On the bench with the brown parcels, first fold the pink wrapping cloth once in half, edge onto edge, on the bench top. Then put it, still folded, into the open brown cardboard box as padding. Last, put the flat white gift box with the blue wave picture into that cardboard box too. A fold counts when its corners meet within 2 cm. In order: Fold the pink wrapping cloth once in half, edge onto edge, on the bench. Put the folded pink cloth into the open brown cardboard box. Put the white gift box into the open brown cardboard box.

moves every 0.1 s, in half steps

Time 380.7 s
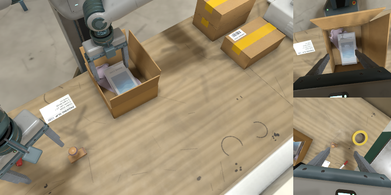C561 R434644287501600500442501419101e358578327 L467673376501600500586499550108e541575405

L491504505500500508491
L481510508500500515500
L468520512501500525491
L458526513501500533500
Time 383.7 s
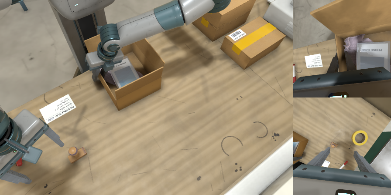C561 R434644287501600500442501419101e358578327 L448695385464593506582528550023e550606403

L501504504505500490500
L504504507513502480500e454476472
L507504508517504472500
L509500508517504472497
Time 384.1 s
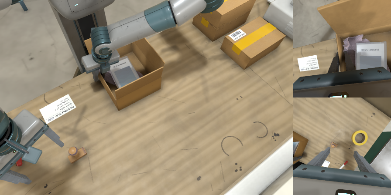C561 R434644287501600500442501419101e358578327 L449696386477596514585513551019e543603399

L508496506513504475500
L506494505509502481497
L502496501
L500498500503500495497
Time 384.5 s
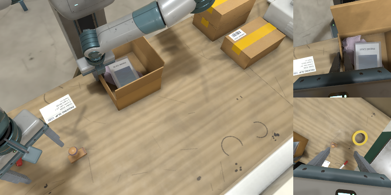C561 R434644287501600500442501419101e358578327 L450696386487597520587501550011e535599395

hold
L501498502500500500497
hold
L501498502498500501497
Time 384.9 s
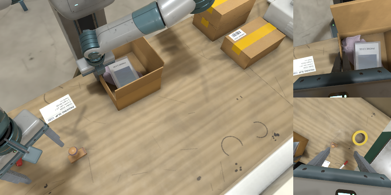C561 R434644287501600500442501419101e358578327 L450696386487597520586501550003e534599395

L501498502500500500500
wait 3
L501498502500500500507
L498498499
L495498491
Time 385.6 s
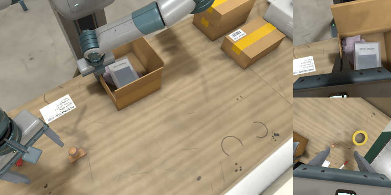C561 R434644287501600500442501419101e358578327 L450696386488597521586500551004e534599395

L494498485
L492498481
L493498483
L493498483
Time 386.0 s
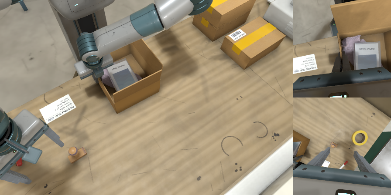C561 R434644287501600500442501419101e358578327 L449696383488597521586500551004e532600394

L493498483
L492498481
L492498481
L493498483500500500514
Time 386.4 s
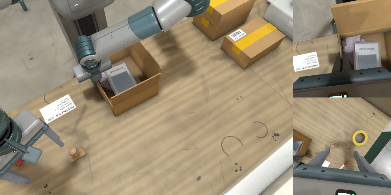C561 R434644287501600500442501419101e358578327 L447696379488597521586500551004e530601393

L497498488
hold
hold
hold
hold
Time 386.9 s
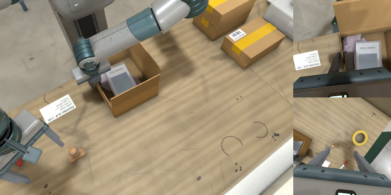C561 R434644287501600500442501419101e358578327 L447696377488597521586500550018e530601393

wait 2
L501480502
L501462502
L501444502
L499438504
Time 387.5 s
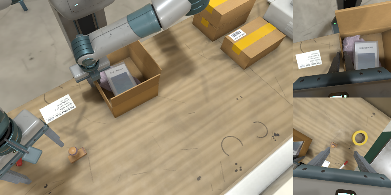C561 R434644287501600500442501419101e358578327 L447691377488597521586500551018e530598393

L499434504
L499434504e500458508
L501436502
L502434501500502500504
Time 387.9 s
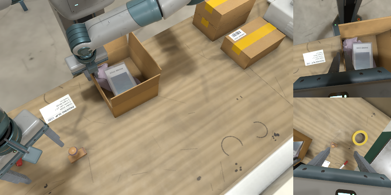C561 R434644287501600500442501419101e358578327 L447680377488597521586500551018e531591395

L506426500
L516416499500500500524
L538408493
L559406487502500499522
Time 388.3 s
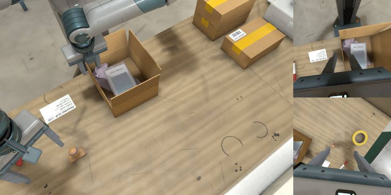C561 R434644287501600500442501419101e358578327 L449666377488597520586500550044e533584398

L575406480e547460538
L584412475500500500520e547462540
L592428464500500500500e546476536
L597448454500500500517e545494531
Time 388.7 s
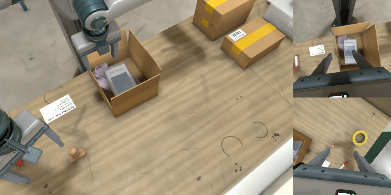C561 R434644287501600500442501419101e358578327 L463651372488597520586500550086e542577405

L599472448e537510520
L597488446500500500507e531516514
L580496453
L561498465
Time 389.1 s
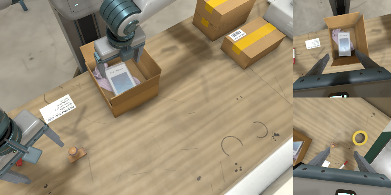C561 R434644287501600500442501419101e358578327 L480648362487597521586501550110e548578409

L534500481
L517500493
hold
hold
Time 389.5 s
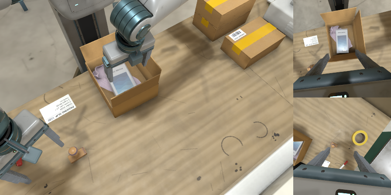C561 R434644287501600500442501419101e358578327 L484648360488597521586500550110e549579409

L501498504
L501494504
L506478507
L512456513
L527432521
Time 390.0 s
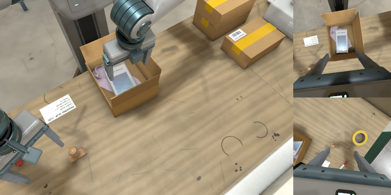C561 R434644287501600500442501419101e358578327 L485645360488597521586500550110e550578410

L541420534499500498503
L566430545494500495500e545458560
L586452558488500493504e563464577
L599472567485500492500e577476592
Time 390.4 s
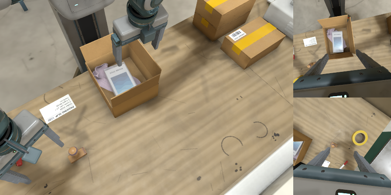C561 R434644287501600500442501419101e358578327 L495633367490598518586500550115e557571420

L604484569485500492500e579488597
L604490569485500492500e575496599
L603492567485500490504e572500602
L601494566486500489500e566504601
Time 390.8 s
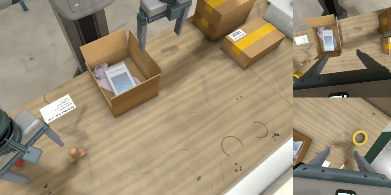C561 R434644287501600500442501419101e358578327 L513631378495600508586501550119e571569438

L594494562487500491500e558508596
L576494552489500493500
L555494538492500494500
L532496522
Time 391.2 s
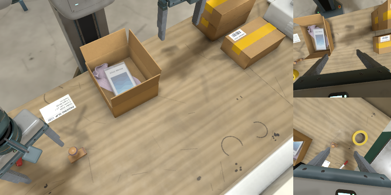C561 R434644287501600500442501419101e358578327 L527630387499600500586501550119e580570454

L514498511
hold
hold
hold
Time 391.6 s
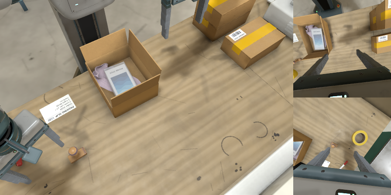C561 R434644287501600500442501419101e358578327 L529630388500600500586500550119e581570455

hold
hold
hold
hold
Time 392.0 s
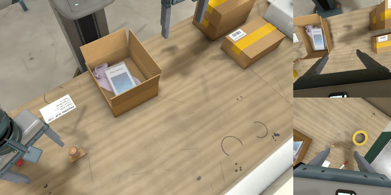C561 R434644287501600500442501419101e358578327 L529630388500600500586500550119e581570455

hold
hold
hold
hold
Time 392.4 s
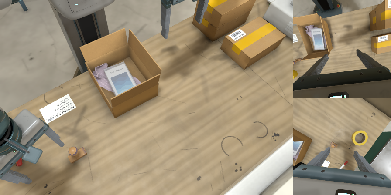C561 R434644287501600500442501419101e358578327 L529630388500600500586500550119e581570455

done
